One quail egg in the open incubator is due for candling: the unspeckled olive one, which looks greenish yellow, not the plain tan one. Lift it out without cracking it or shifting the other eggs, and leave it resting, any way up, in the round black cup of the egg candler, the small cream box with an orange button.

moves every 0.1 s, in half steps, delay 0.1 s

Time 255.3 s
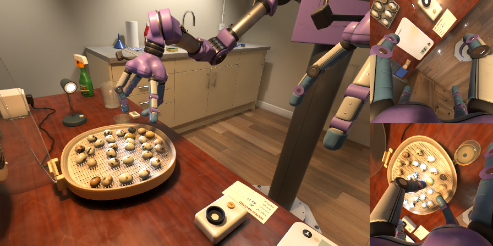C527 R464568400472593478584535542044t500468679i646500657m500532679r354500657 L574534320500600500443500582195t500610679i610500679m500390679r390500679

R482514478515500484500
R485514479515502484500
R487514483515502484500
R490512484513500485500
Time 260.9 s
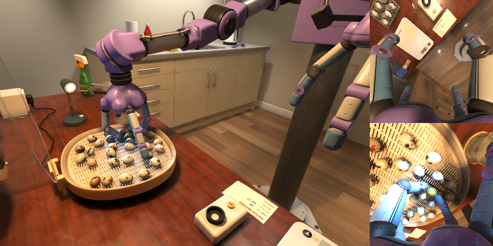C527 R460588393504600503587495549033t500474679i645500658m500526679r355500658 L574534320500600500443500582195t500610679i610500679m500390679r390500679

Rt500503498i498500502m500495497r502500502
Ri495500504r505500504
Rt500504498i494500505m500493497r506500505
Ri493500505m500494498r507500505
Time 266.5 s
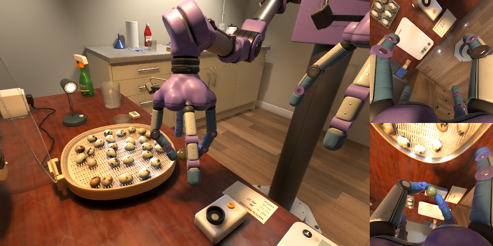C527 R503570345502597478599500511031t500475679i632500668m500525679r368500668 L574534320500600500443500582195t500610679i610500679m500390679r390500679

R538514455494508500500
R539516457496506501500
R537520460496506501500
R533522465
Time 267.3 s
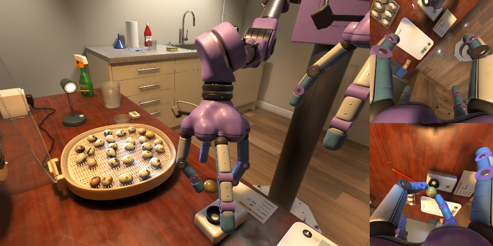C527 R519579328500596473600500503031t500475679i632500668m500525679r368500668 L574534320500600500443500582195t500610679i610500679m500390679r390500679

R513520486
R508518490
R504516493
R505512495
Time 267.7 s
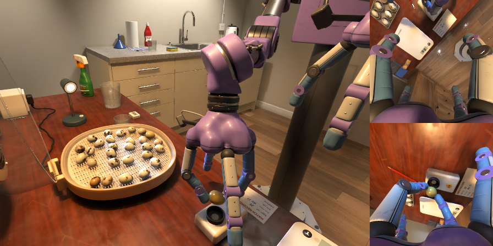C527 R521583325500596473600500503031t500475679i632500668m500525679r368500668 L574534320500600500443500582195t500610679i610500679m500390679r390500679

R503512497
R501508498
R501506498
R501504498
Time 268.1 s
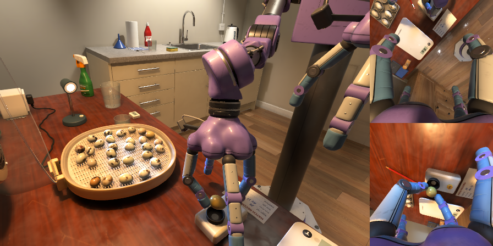C527 R521585324500596473600501503031t500475679i632500668m500525679r368500668 L574534320500600500443500582195t500610679i610500679m500390679r390500679

hold
hold
hold
R500502500
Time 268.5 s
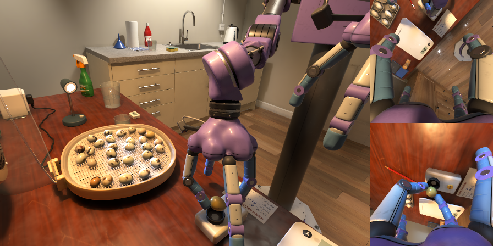C527 R522585324500596472600501503031t500475679i632500668m500525679r368500668 L574534320500600500443500582195t500610679i610500679m500390679r390500679

R498506500
R498508500
R498510500
R498512500
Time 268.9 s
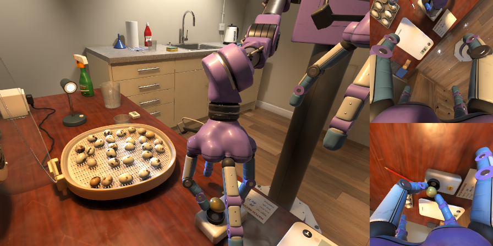C527 R521587324500596472600500503031t500475679i632500668m500525679r368500668 L574534320500600500443500582195t500610679i610500679m500390679r390500679

R498512500t500503499m501493497
R498510500
R498510499
R500510498
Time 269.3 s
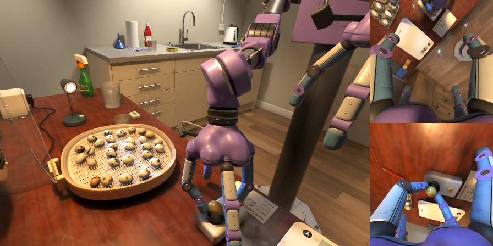C527 R521589324500596473600500503031t500475679i632500668m500525679r368500668 L574534320500600500443500582195t500610679i610500679m500390679r390500679

R500506500
R500506500
R500506500
hold
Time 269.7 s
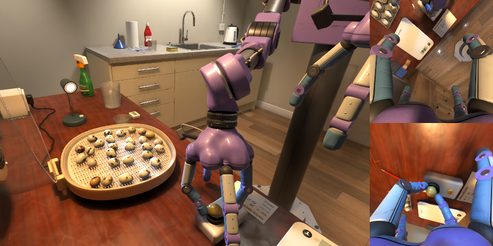C527 R521591324500596472600500503031t500475679i632500668m501525679r368500668 L574534320500600500443500582195t500610679i610500679m500390679r390500679

R500504500
Rm499494498
hold
hold
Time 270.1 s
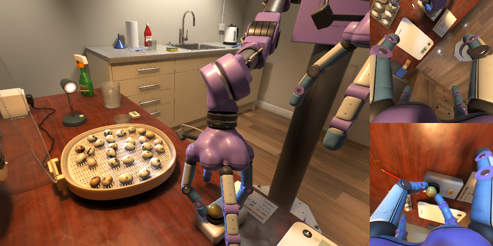C527 R521591324500596472600500503030t500474679i632500668m501525679r368500668 L574534320500600500443500582195t500610679i610500679m500390679r390500679

Rt500502499m500497499
Rt500499500m501500500
Rt500498500m501502500
Rt500496500m501505500
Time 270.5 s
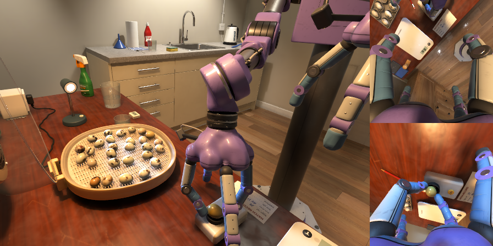C527 R521591324501596472600500503032t500473680i632500668m500525679r368500668 L574534320500600500443500582195t500610679i610500679m500390679r390500679

Rt500492499i504500497m500509500r496500497
Rt500494499i509500494m500510500r491500494
Ri511500492m500506500r489500492
R500500500i508500493m500502500r492500493
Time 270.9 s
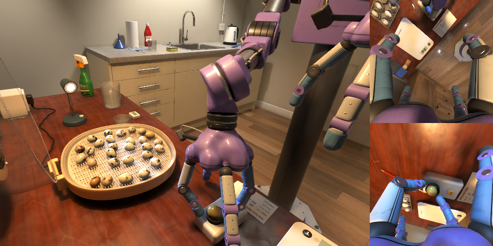C527 R521591324500596472600500503048t500466679i639500664m500533678r361500664 L574534320500600500443500582195t500610679i610500679m500390679r390500679

Ri504500496r496500496
Ri505500496r495500496
Ri505500496r495500496
hold
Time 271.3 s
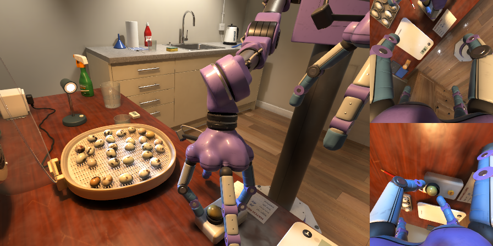C527 R521591324500596472600501503049t500466678i642500662m500534679r358500661 L574534320500600500443500582195t500610679i610500679m500390679r390500679

Ri503500497r497500497
hold
hold
R500498500t500487500m500513500
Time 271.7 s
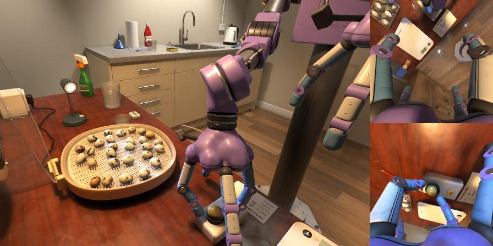C527 R521591324500596472600501503049t500466678i645500658m500534679r355500658 L574534320500600500443500582195t500610679i610500679m500390679r390500679

R500494500t500475500m500525500
R500490502t500470500m500534500
R500486502t500465500m500537500
R499482502t500467500m500538500
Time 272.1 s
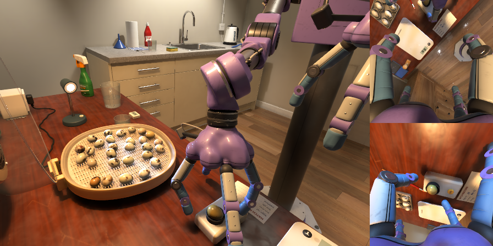C527 R521590324500596472600501503106t500437679i646500658m500562679r354500658 L574534320500600500443500582195t500610679i610500679m500390679r390500679

R499476504t500462500m500535500
R500472506t500473500m500529499
R500470506t500484499
R496468507t500496500
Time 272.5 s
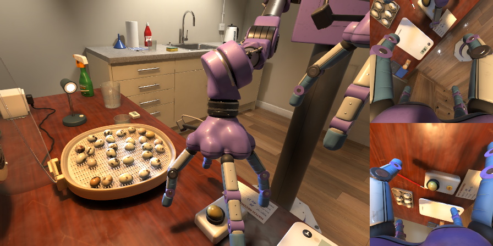C527 R521584325500596472600501503192t500394679i646500658m500606679r354500658 L574534320500600500443500582195t500610679i610500679m500390679r390500679

R494470510t500497500
R497470511
R497470511
R495468512
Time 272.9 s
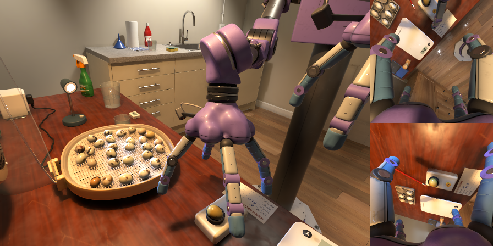C527 R520579327500596472600501503195t500390679i646500658m500610679r354500658 L574534320500600500443500582195t500610679i610500679m500390679r390500679

R493468514t500501500
R496470516
R494472518
R492470518
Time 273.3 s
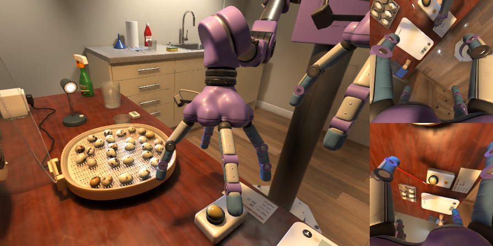C527 R519571330500596472600501503195t500391679i646500658m500610679r354500658 L574534320500600500443500582195t500610679i610500679m500390679r390500679

R490470519
R491470521
R491472521
R492474518
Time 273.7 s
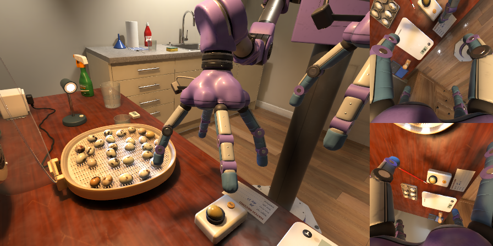C527 R517565335500596472600501503195t500391679i646500658m500610679r354500658 L574534320500600500443500582195t500610679i610500679m500390679r390500679

R492478516
R491480515
R493484512
R498490509
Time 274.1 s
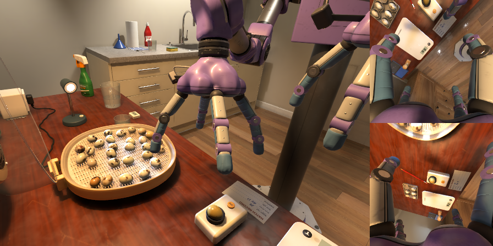C527 R515560338500596472600501503195t500391679i646500658m500610679r354500658 L574534320500600500443500582195t500610679i610500679m500390679r390500679

R499494504
hold
hold
hold
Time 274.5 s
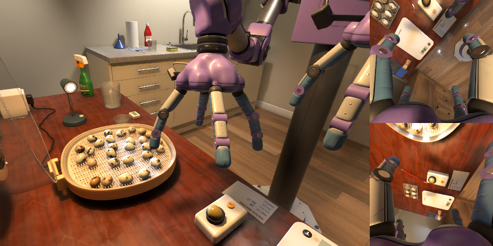C527 R515559339500596472600501503195t500391679i646500658m500610679r354500658 L574534320500600500443500582195t500610679i610500679m500390679r390500679

hold
hold
hold
hold
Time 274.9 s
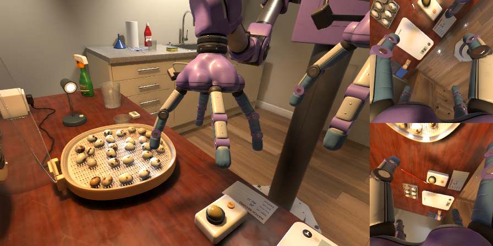C527 R515559339500596472600501503195t500391679i646500658m500610679r354500658 L574534320500600500443500582195t500610679i610500679m500390679r390500679

hold
hold
hold
hold
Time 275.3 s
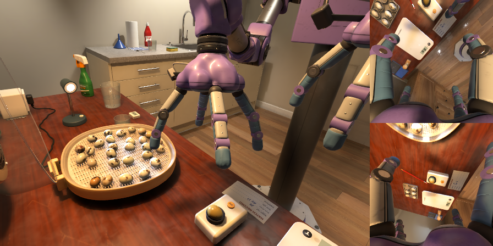C527 R515559339500596472600501503195t500391679i646500658m500610679r354500658 L574534320500600500443500582195t500610679i610500679m500390679r390500679

hold
hold
hold
hold
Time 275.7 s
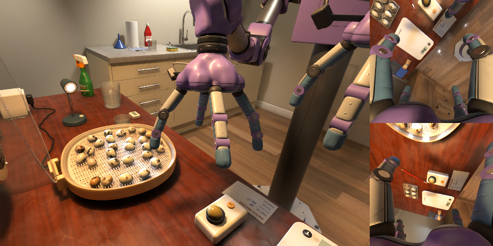C527 R515559339500596472600501503195t500391679i646500658m500610679r354500658 L574534320500600500443500582195t500610679i610500679m500390679r390500679

done
